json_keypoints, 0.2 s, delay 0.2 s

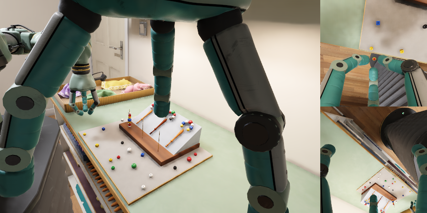R 329 -170 360, 0 0 -100, -57 82 0, 142, tips 0 -82 147, 71 41 147, -71 41 147. L 235 422 120, 0 0 -100, 90 -44 0, 19, tips 0 17 147, 15 -9 146, -15 -9 147. Base. Camera 299 -282 448, 29 87 -41, 95 -29 7
{"right": {"points": [329.5, -170.4, 480.5, 375.7, -236.5, 360.2, 282.7, -103.7, 360.8], "thumb": [0.0, -81.8, 146.7], "index": [70.7, 40.7, 146.7], "middle": [-70.8, 40.7, 146.7]}, "left": {"points": [234.7, 421.6, 240.3, 252.4, 413.6, 120.3, 217.4, 430.6, 120.4], "thumb": [0.0, 17.5, 146.6], "index": [14.9, -8.7, 146.2], "middle": [-15.1, -9.0, 146.5]}, "base": [0.0, 0.0, 0.000]}

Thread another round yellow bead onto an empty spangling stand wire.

{"right": {"points": [329.9, -170.5, 480.5, 376.1, -236.5, 360.1, 283.0, -103.7, 360.8]}, "left": {"points": [223.3, 424.3, 171.3, 240.5, 415.1, 51.3, 205.9, 434.1, 51.3], "thumb": [0.0, 17.3, 146.2], "index": [15.2, -9.0, 146.3], "middle": [-15.2, -9.4, 146.5]}, "base": [0.2, 0.0, 0.000]}
